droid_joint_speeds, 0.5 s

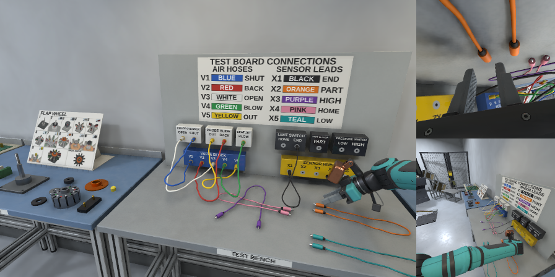R joints 0 3 112 55 56 -95, 727 151 42, 31 68 -67, -91 41 0, 27. Base. Camera -131 469 563, 94 14 -33, 14 -99 -1

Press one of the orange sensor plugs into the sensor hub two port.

[-0.02, 0.07, 0.00, 0.02, 0.05, -0.13, 0.76, 0.000, 0.000, 0.000]
